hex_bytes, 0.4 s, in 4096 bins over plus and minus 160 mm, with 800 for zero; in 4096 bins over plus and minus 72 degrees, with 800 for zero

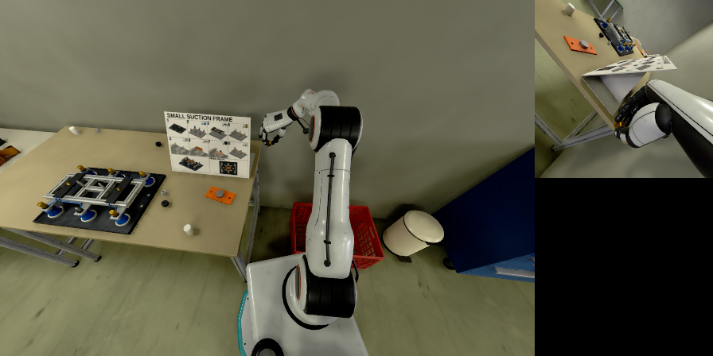R 15 621 754, -14 96 23, -99 -12 -10, 8, tips 21 50 177, 34 78 178, 9 80 179, -14 61 79, -31 59 72. Base. Camera 725, 0 78 63, 100 0 0

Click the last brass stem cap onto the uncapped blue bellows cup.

C3B82A5EF7FA8037C8FFF800800800800800800800800800800800800800800800800800800
